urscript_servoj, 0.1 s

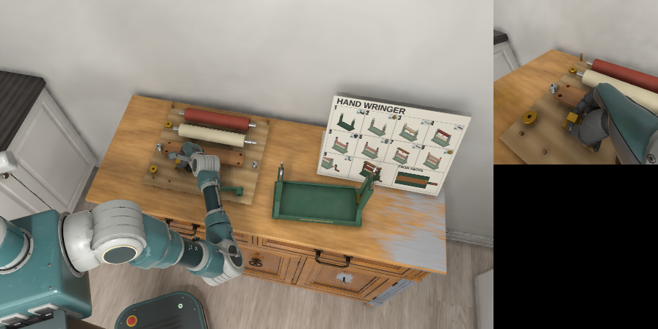R joints -11 31 6 93 56 -42 12, 475 -292 46, 16 52 -84, 96 -29 0, 4, tips 15 33 124, 15 61 125, 6 44 73, -9 40 65, -21 39 59. Torso joints 883. Base. Camera -254 -348 1256, 47 -12 -88, -29 -96 -2
servoj([-0.1907, 0.5339, 0.1081, 1.6217, 0.9815, -0.7352, 0.2167])
rq_move(244)
set_thumb([0.015, 0.033, 0.124])
set_index([0.015, 0.061, 0.125])
set_middle([0.006, 0.044, 0.073])
set_ring([-0.009, 0.040, 0.065])
set_little([-0.021, 0.039, 0.059])
set_torso([0.883])
set_base([0.000, 0.000, 0.0000])

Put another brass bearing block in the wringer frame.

servoj([-0.1742, 0.5862, 0.0874, 1.6393, 1.0612, -0.7884, 0.1663])
rq_move(255)
set_thumb([0.016, 0.043, 0.121])
set_index([0.017, 0.050, 0.123])
set_middle([0.006, 0.044, 0.070])
set_ring([-0.009, 0.040, 0.062])
set_little([-0.020, 0.039, 0.056])
set_base([0.000, 0.000, 0.0001])
